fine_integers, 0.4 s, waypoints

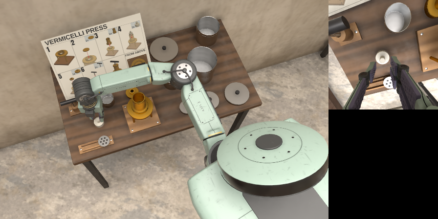R 697 293 87, 0 0 -100, -49 -87 0, 32. Base. Camera 83 326 1419, 34 -20 -92, -51 -86 0
69661,29311,8685,30339,-8006,-43,3182,0,0,0

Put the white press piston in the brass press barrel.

69899,29486,6121,30351,-8043,-17,3182,5,2,1
